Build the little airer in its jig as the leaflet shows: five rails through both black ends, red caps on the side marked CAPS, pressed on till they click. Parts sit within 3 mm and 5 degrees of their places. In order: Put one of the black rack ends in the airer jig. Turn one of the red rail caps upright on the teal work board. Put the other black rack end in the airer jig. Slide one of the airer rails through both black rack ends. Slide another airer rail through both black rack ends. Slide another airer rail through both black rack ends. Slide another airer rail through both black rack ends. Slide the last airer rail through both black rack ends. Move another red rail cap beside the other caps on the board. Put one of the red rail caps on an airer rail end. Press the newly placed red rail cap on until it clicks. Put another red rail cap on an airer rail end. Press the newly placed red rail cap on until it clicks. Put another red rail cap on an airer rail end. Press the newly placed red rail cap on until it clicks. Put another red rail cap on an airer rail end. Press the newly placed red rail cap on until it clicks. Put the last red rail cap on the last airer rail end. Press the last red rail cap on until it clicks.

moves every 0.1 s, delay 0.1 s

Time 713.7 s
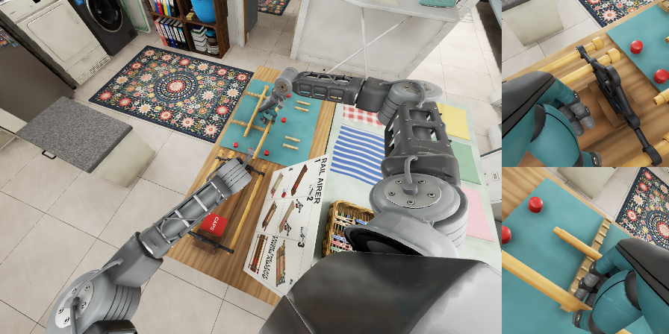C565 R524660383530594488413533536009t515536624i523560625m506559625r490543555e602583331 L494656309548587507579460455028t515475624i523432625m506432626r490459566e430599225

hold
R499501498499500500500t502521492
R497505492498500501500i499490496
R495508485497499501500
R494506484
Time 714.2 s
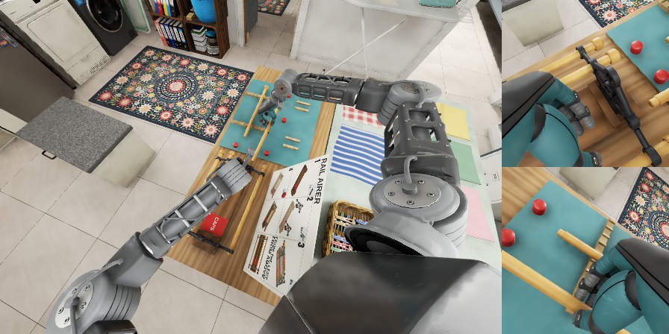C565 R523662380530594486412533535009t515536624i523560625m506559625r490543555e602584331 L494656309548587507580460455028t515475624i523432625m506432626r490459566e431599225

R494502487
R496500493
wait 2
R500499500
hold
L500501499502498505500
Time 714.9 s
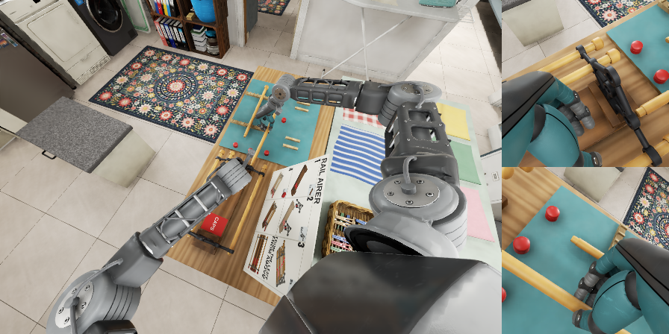C565 R521663376530594485412533534009t515536624i523560625m506559625r490543555e602584331 L494656309548587507580460455028t515475624i523432625m506432626r490459566e431599225

L501502498503497511500
L503503496505496517500e514502511
L503504495506494522500e521512511
Re500496501 L503504495506494524500e527518510
Rt501520492 L503503496506494524500e529519509
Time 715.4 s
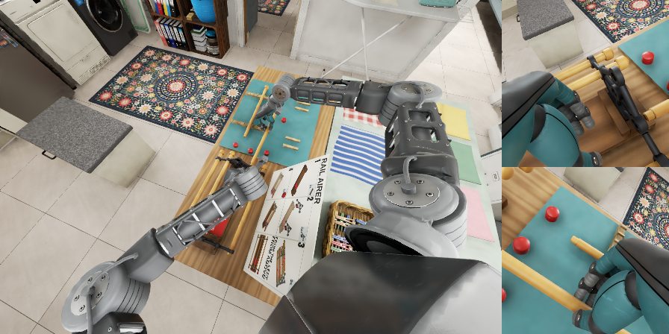C565 R521663376530594485412533534009t515536624i523560625m506559625r490543555e602584331 L493657307526595516589483458028t515475624i523431625m506432626r490459566e436601228

L503503497505495519500e525517506
L503502497504496513500e518515502
L501501498502498507500
hold
hold
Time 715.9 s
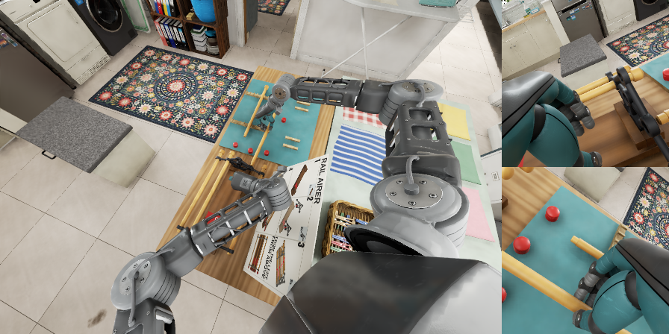C565 R521663375530594485412533534009t515536624i523560625m506559625r490543555e602583331 L494658306495597524593513465028t515475624i523431625m506432626r490459566e447608231

hold
L499499501499502495500e496508492
L499498503497503489500e493515486
L497499504495504482500
R500500500 L497498505494506478500e482504485
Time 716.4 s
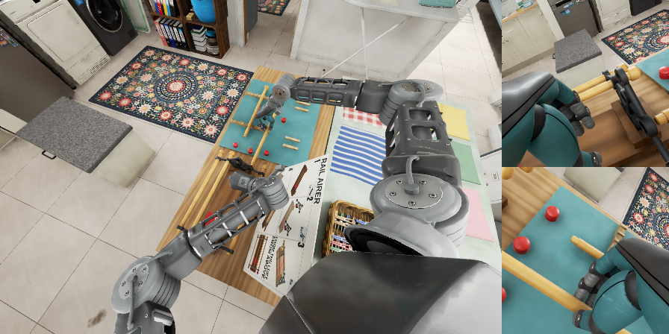C565 R521663376530594485412533534009t515536624i523560625m506559625r490543555e602583331 L494658307503597522593506463028t515475624i523431625m506432626r490459566e446611228

L497497505494506476500e479496488
L498497506494506477500e479490492
L498497505495505481500e483489495
L499497503497503487500e490494496
L500499501499502493500
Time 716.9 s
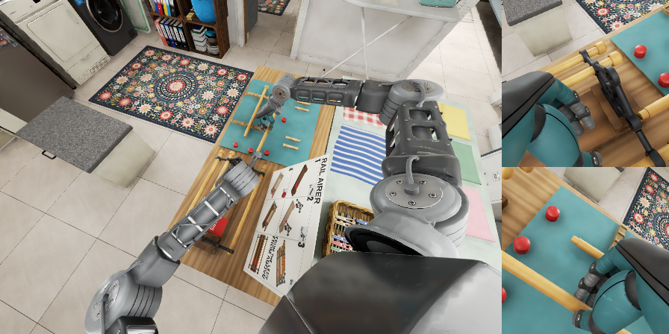C565 R521663376530594485412533534009t515536624i523560625m506559625r490543555e602583331 L494656309543590509582465455028t515475624i523431625m506432626r490459566e436609223

L500500500
hold
hold
R500501499
R499502498
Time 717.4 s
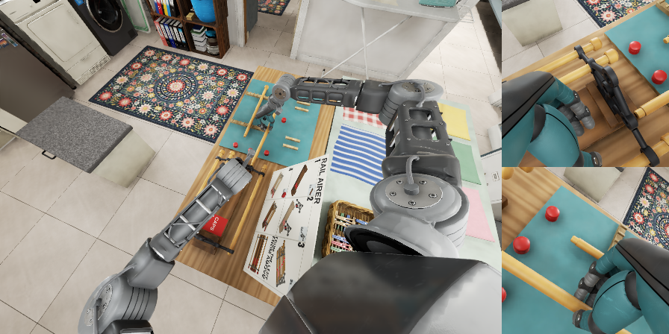C565 R521663376530594485412533534009t515536624i523560625m506559625r490543555e602583331 L494656309549587508579459454028t515475624i523431625m506432626r490459566e434609222

R498501496
R497500494
R498500494
R498500494
R498500495
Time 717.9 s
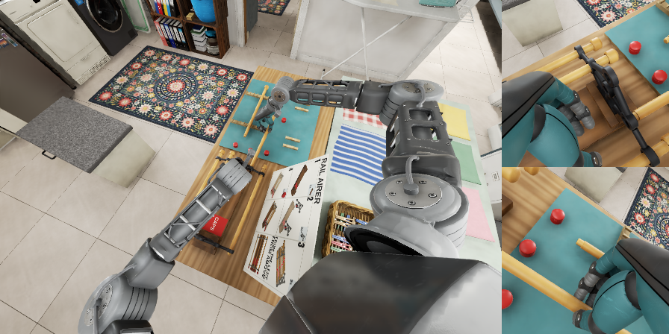C565 R520663373530594485412533534009t515536624i523560625m506559625r490543555e602583331 L494656309549587508579460454028t515475624i523431625m506432626r490459566e434609222

R499500496
R498500496
R498500496
hold
hold
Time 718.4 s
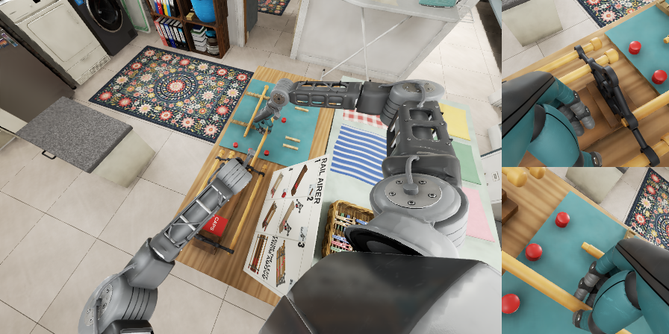C565 R519663370530594485412533534009t515536624i523560625m506559625r490543555e603583331 L494656309549587508579460454028t515475624i523431625m506432626r490459566e435609222

R500499500
hold
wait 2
R496500491 L501501500499499505500
R492500480 L502501500498498511500
R489500471 L503502499498497517500
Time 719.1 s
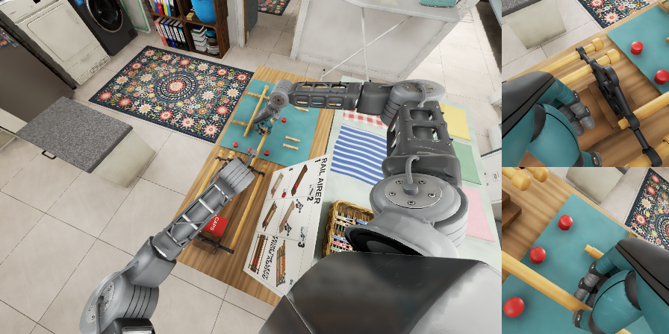C565 R518663368530594485412533534009t515536624i523560625m506559625r490543555e603583331 L494656309544590507582463456028t515475624i523431625m506432626r490459566e435609223

R487500467 L503503499498497522500
R486499465 L504504499497497524500
R485499465 L504504499497497524500e531499519
R485499465 L503504499498497520500e530508511
R486499466500500500500 L503505498498498515500e525510506
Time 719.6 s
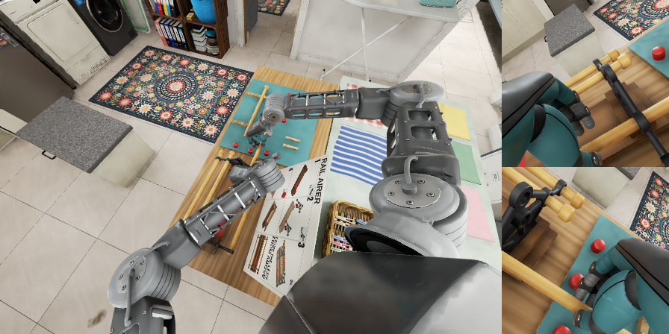C565 R510663350530594485412533534009t515536624i523560625m506559625r490543555e603583331 L494658308505600504592497461028t515475624i523431625m506432626r490459566e447605233

R488499472 L501506499499499510500e517509502
R491500480 L500507500500500505500e510509499
R495500489 L500507500500500502500e505508497
L500506499e504508497
L501506500e504509496
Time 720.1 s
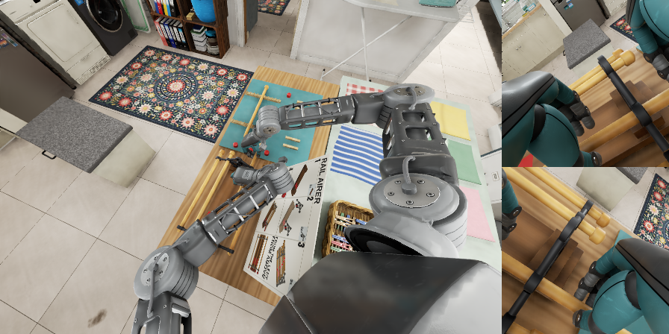C565 R506663338530594485412533534009t515536624i523560625m506559625r490543555e601586332 L494662308492600503592509463028t515475624i523431625m506432626r490459566e456610234

Rt500520492 L500505500e503508496
L500503500
hold
L500500500
hold
Lt500496500i500505500m500505500
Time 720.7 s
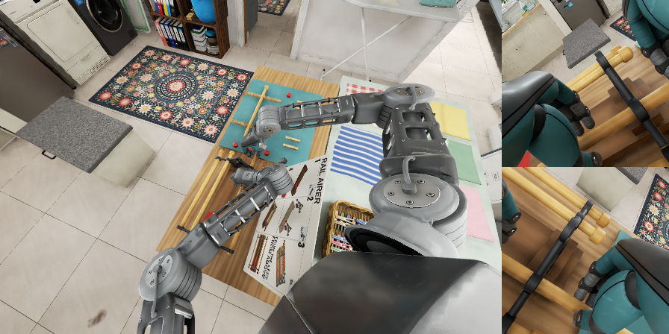C565 R506663339530594485412533534009t514536624i523559625m506559625r490543555e601586331 L494663308492600503592509463028t515475624i523431625m506432626r490459566e457613233

hold
L501499500t500496500i500505500m500506500
L501498500t500496500i500505500m500506500
Li500505500m500506500
Lt500496500i500505500m500506500
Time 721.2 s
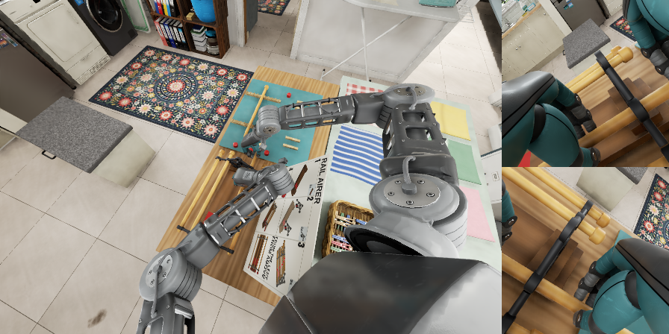C565 R506663339530594485412533534009t514536624i523559625m506559625r490543555e601586331 L495663308492600503592509463015t515469624i524439626m506440626r490459566e457613233

Lt500496500i500506500m500501499
Lt500496499i500502499m500503498
Lt501487495i499506497m500507496r500500498
Lt502479492i498510496m499511495r500500497
Lt502477491i498512495m499512494r500500497
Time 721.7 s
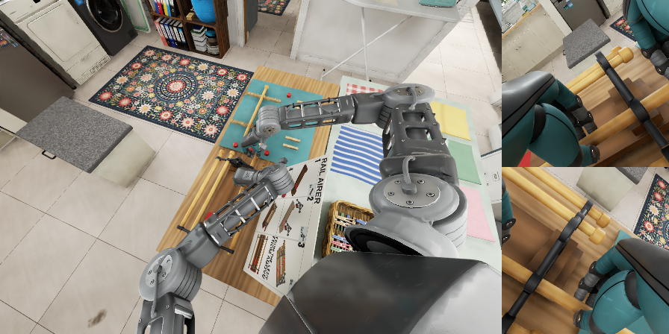C565 R506663339530594485412533534009t514536624i523559625m506560625r490543555e601586331 L494663308492600503592509463010t515467624i524441625m506442625r490459565e457613233

R500500500501500500500t501515494i499492497m500491496 Lr500500497
Rt500505498i500497499m500497499 Lr500500497
Rt500499500i500501500m500501500 Lr500500497
Rt500497500i500504500m500503500 Lr500500497
Rt500496500i500505500m500505500
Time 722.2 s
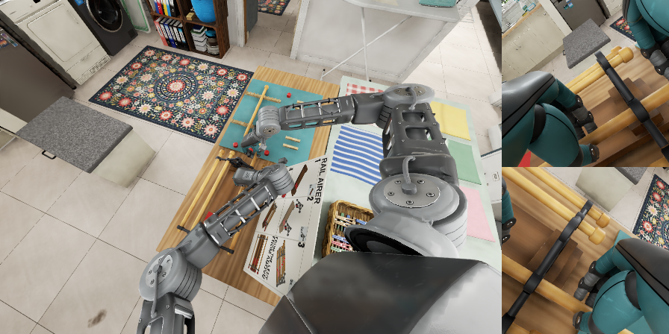C565 R506663339530595486412533534012t514534624i523561625m506561625r490543555e601586331 L495663308492600503592509463009t515466624i524442625m506442625r490459560e457613233

Rt500491500i500508500m500508499r500498505 Lm499512495r500499497
Rt501493501i500505501m500506500r500499505
Rm500503500r500499505
R499498500r500499506 Lm500511495r500499499
R497490502
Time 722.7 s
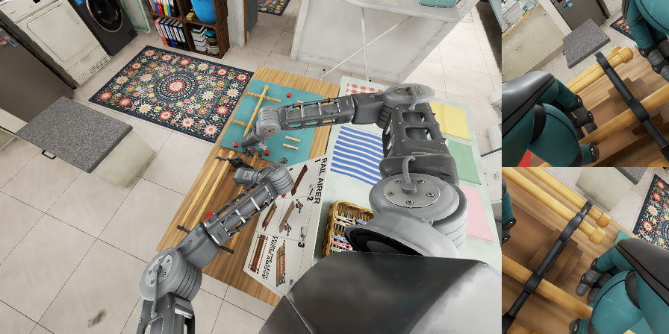C565 R506663339530595486412533534028t515525625i523568626m506569625r490541561e601586331 L495663308492600503592509463009t515466624i524442625m505443625r490458557e457613233

R494482507500500501500 L499500498
R496482524501499504500r500500502 L495501489
R500486541503499507500r500500501 L490501478
R503491554504500509500 L486501468
R505495560504500511500 L484501462
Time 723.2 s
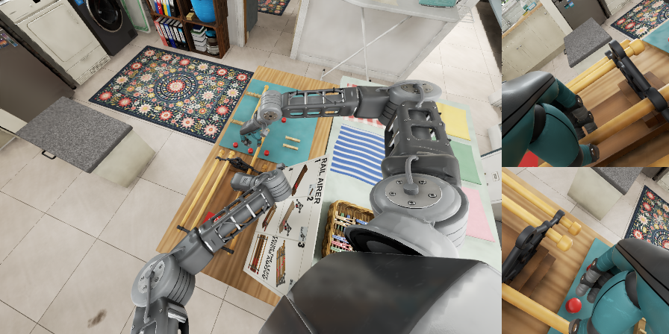C565 R504655352523597489409525534028t515525625i523568626m506569625r490540566e602583331 L492663301492600503592509463009t515466624i524442625m506443625r490458556e453614230

R506496561505499512500 L484501459e470502479
R507496561505499511500 L485501459e466487487
R506497562505500511500 L484501460e466478491
R505498562505500512500 L483501462e469480489
R506498563506499512500 L486501468e477485489
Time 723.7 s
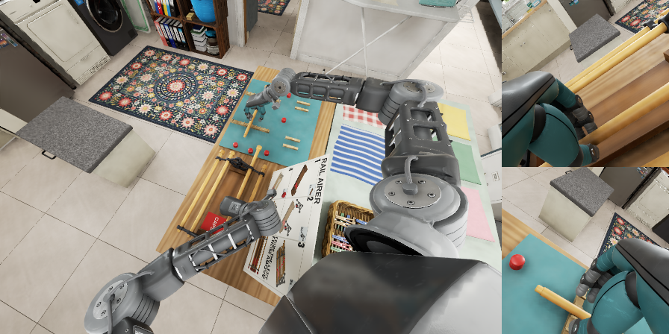C565 R506653386502600497406502535028t515525625i523568626m506569625r490540566e602583331 L483663279492600504592509463009t515466624i524442625m506443625r490458556e435612220

R507498563506499511500 L490501476e484490492
R508503560505500509500 L495500487e492494496
R508510554504500507500 L498500496
R508515539503500504500
R507517523
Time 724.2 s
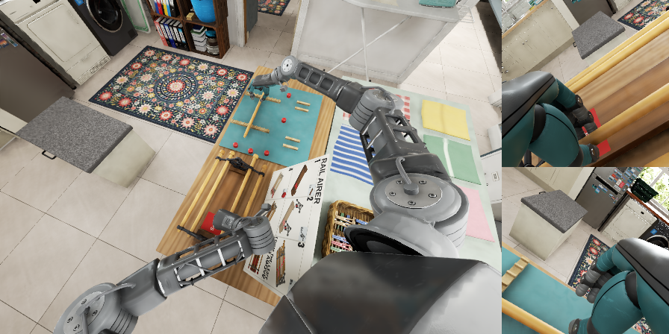C565 R510655418484599505407483533028t515525625i523568626m506569625r490540566e588593335 L479664270492600503592509463009t515466624i524442625m506443625r490458556e428607217

R504512510
R501505503
R500500501500500500500
hold
R500500500
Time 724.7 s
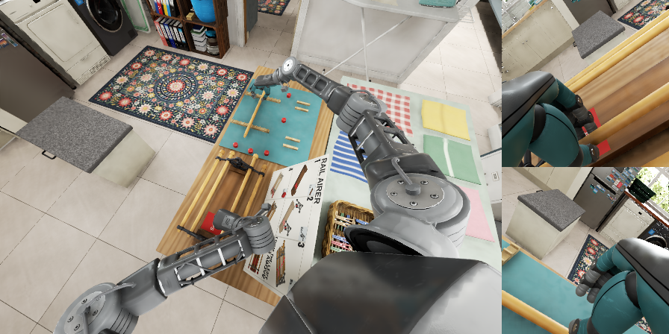C565 R511659422483598506407482533028t515525625i523568626m506569625r490540566e580597335 L479664271492600503592509463009t515466624i524442625m506443625r490458556e428607217

hold
hold
L499498500t503477491i497511496r500499499
L497496498
L496497495e495494499
L496499492e493493498
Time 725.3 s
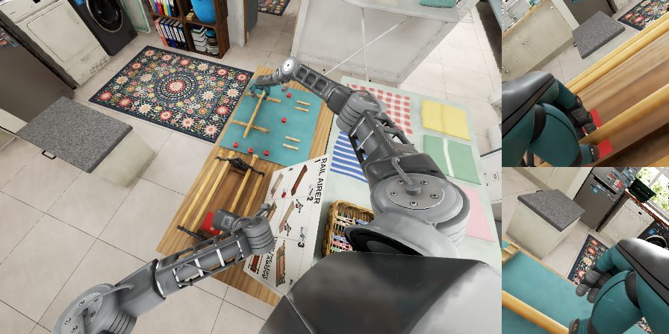C565 R511659422483598506407482533028t515525625i523568626m506569625r490540566e580597335 L479663270492600503592509463009t515466624i523442625m506442625r490457555e427607216

L496499493
L497499495
L499499497
L500498497e499497501
L499499495e497496500
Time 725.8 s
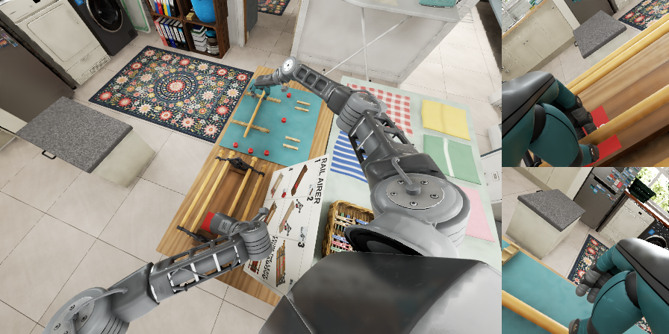C565 R511659422483598506407482533028t515525625i523568626m506569625r490540566e580597335 L477663267492600503592509463009t515466624i523442625m506442626r490457555e425605215

L498499493e496497498
L498499494
hold
hold
hold
L500499502
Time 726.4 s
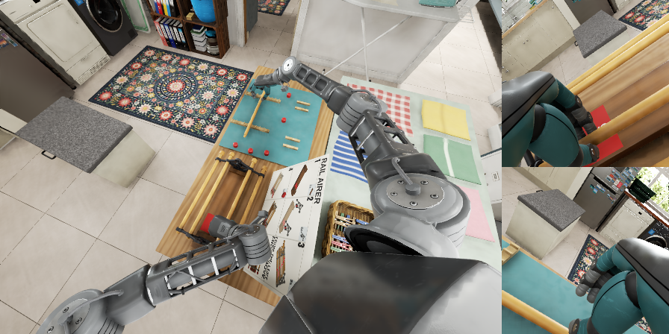C565 R511659422483598506407482533028t515525625i523568626m506569625r490540566e580596335 L477663265492600503592509462009t515466624i523442625m506442626r490457555e424604215

L501499504
L501501503
L500502502
L499501500
L499500498
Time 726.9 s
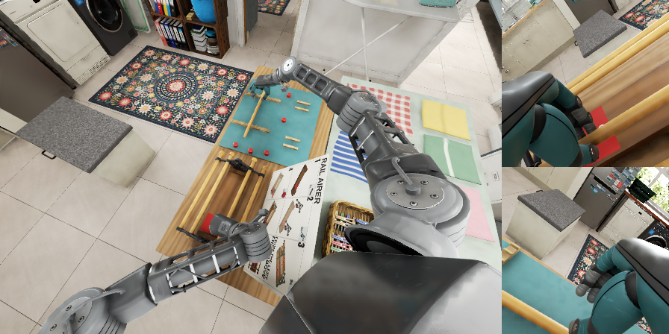C565 R511659422483598506407482533028t515525625i523568626m506569625r490540566e580596335 L477663266492600503592509463009t515466624i523442625m506442626r490457555e424604215

L498501497
L498501497
L499500497
L500499497
L498500494
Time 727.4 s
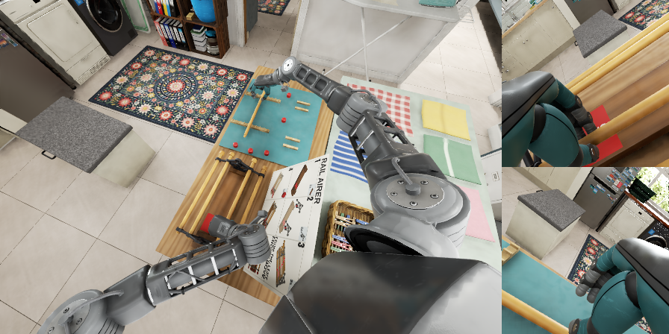C565 R511659422483598506407482533028t515525625i523568626m506569625r490540566e580596335 L476663265492600503592509462009t515466624i523442625m506442626r490457555e424604214

L496500492
L497500495
hold
hold
hold
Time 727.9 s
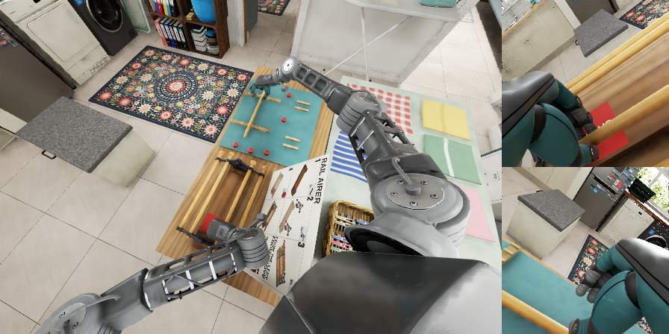C565 R511659422483598506407482533028t515525625i523568626m506569625r490540566e580596335 L476663263492600503592509463009t515466624i523442625m506442626r490457555e422604213

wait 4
L499499501
hold
hold
hold
R502512500 Lt502488496i499506498m500506497
R503523499 L500499500t501500500i500501500m500501500
R500527499 L500492500t500502500i500498500m500498500e499489506
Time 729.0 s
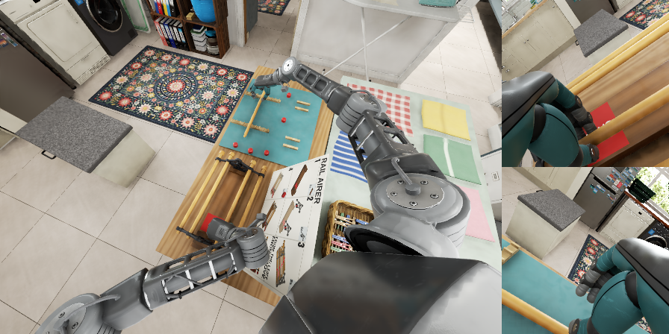C565 R512661422483598506407482533028t515525625i523568626m506569625r490540566e580597335 L475663263492600503592509463010t515467624i523442625m506442626r490457555e422604213

R498525500 L501483501t500503500i500496500m500496500e498478512
R496521501 L501475506t500507500i500490500m500489499r500501503e498472515
R497517501 L502471512t500506500i500492500m500491500r500501505e500470517
R498509501 L503472521r500501505e505466521
L504476528t500501500r500501505e509463523
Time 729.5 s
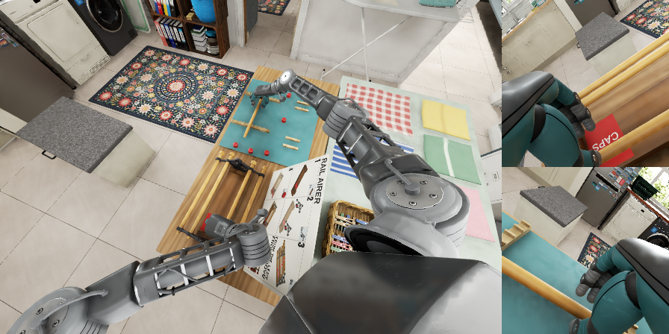C565 R511674422483598505407482533028t515525625i523568626m506569625r490540566e571603334 L476653266492600503592509463026t515474624i523433625m506432625r490458558e422593219

L503481525r500501505e508467518
R501500500500500499500 L502487516r500501504e506474512
L500494507r500501503e503484506
hold
L500500500
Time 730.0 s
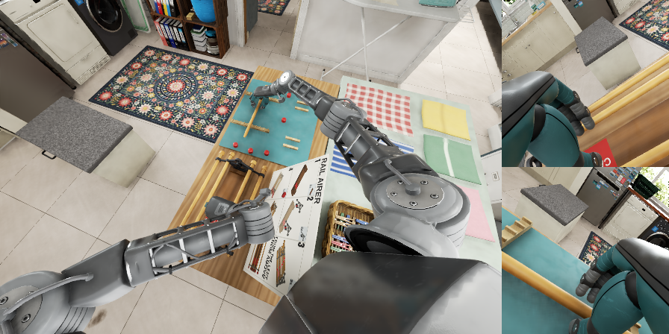C565 R511674422484599505407483533028t515525625i523568626m506569625r490540566e570603334 L477644276492600503592509463028t515475624i523432625m506431626r490459565e425578227

hold
hold
hold
Rt500511500i500494500m500489501 L500501511501500495500
L501500524501501489500
Rt500506500i500493500m500494500 L502499538502503482500
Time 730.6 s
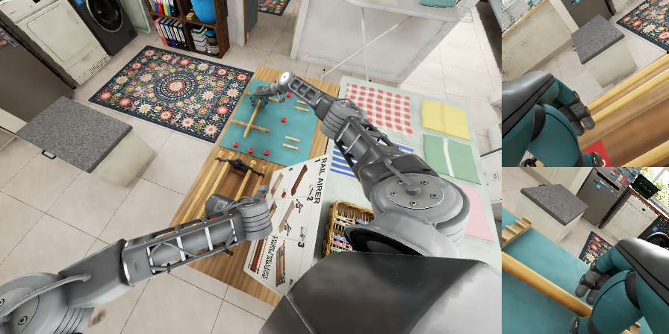C565 R511674422484599506407483533018t515530625i524565626m506563626r490540566e570603334 L477645280497600504593504463028t515475624i523432625m506431626r490460566e425578227

Ri500493500m500498499 L503498548503504477500
Rt501509497i500496498m500494497r500500499 L502499554503504475500e495512492
R500499500t502517494i499494497m500491496r500500497 L502502554503504475500e500515496
R500492500t502520493i499494497m500490496 L502510545503503479500e503519498
R500483498500500498500t502519493i499493497r500500497 L501519532503502484500e506521500
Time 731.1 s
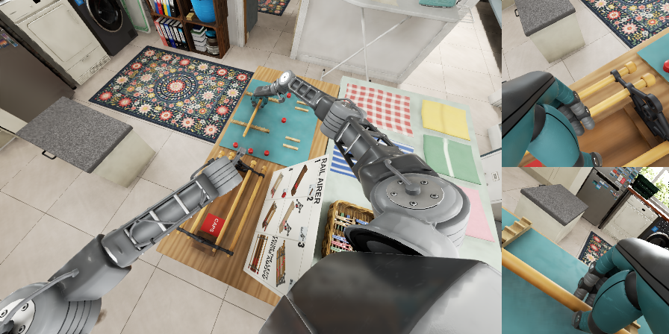C565 R511674422484599506407483533010t515535624i524560625m506559625r490540564e570603334 L480645306538592506584468456028t515475624i523432625m506431626r490460566e423584223

R500475490497501492500t502520492i498491497m499489495r500500497 L502523517502501491500e505515500
R499471480494501485500 L501521505e503511499
R498469472492502480500r500500497e519468508 L501513500
R498471467490503477500 L500505500
R498477463491503478500t501520492r500501497
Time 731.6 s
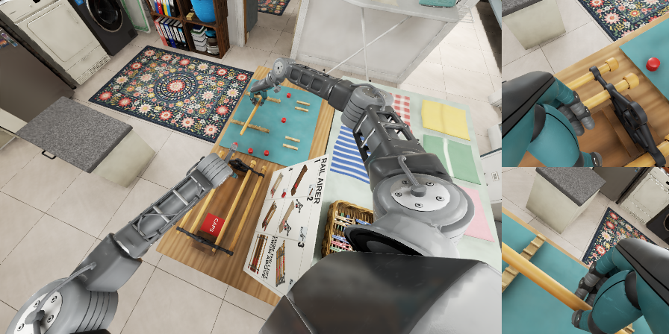C565 R511659412509600497407509536009t516535624i523560625m506559625r490540560e582592337 L481654312549587507579459454028t515475624i523432625m506431626r490460566e425591223

R498486460493502482500
R500499459496501489500
R500509463r500501499 L500500499
R500512470
R500511477499500500500
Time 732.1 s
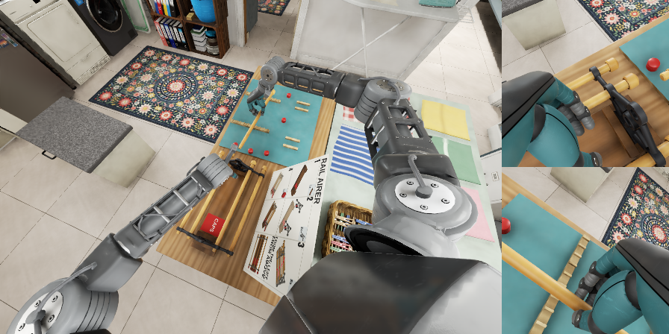C565 R512657391530595489413532537009t515535624i523560625m506559625r490542557e588586337 L481654312549587507579460454028t515475624i523432625m506431626r490460566e425591223

R500506487499500500500r500501499
hold
hold
hold
R498503494499498500500
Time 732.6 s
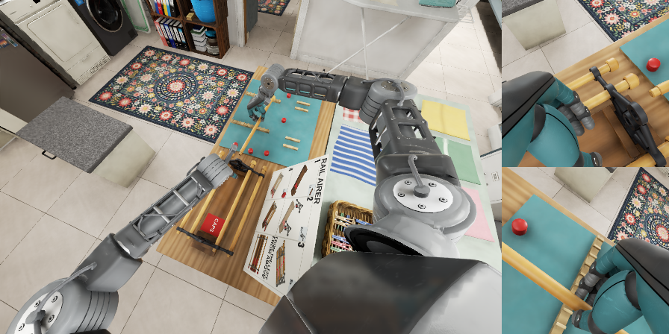C565 R512659386530595488413532536009t515535624i523560625m506559625r490543556e591586336 L481654312548587507579460454028t515475624i523432625m506431626r490460566e425591223

R497506487499496500500
R497506485500496500500
R498504486500497500500
R497502488
R496501491
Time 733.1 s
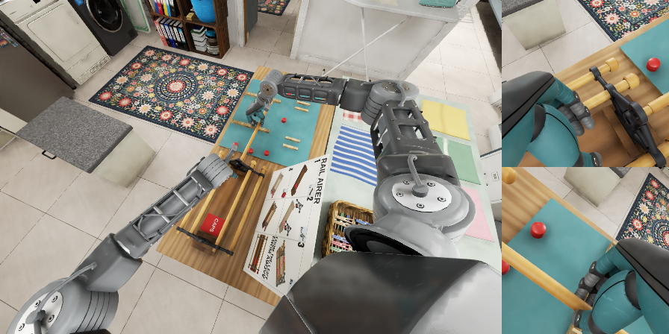C565 R510662380531594489411533531009t515535624i523560625m506559625r490543556e592586335 L481654312548587507579460454028t515475624i523432625m506431626r490460566e425591223

R497500495
hold
Rt500520493
hold
hold
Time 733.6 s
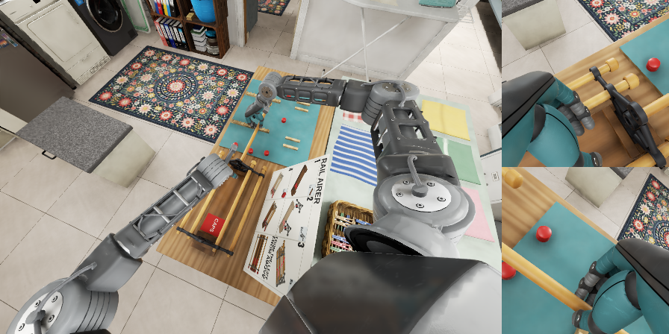C565 R509662378531594489411533531009t515535624i523560625m506559625r490543556e593586335 L481654312548587507579460454028t515475624i523432625m506431626r490460566e425591223

L501500499501499505500
Rt500519493i499492497 L502501498503497511500
L503502497505495517500
Rt500517494m499490496 L503503496506494522500e516500515
L503503495506494524500e521511515
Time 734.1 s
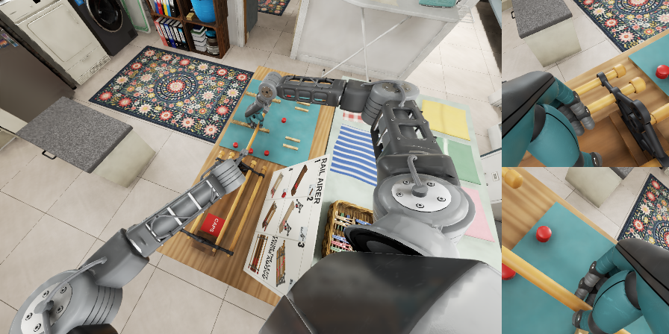C565 R509662378531594489411533531009t515535624i523560625m506559625r490543556e593586335 L481655311530594514588478457028t515475624i523432625m506431626r490460566e427590226

L504503495506494523500e524520512
Ri500493498 L503502496505495519500e521520508
L502502498504497513500e516517504
L501502499502498507500
hold
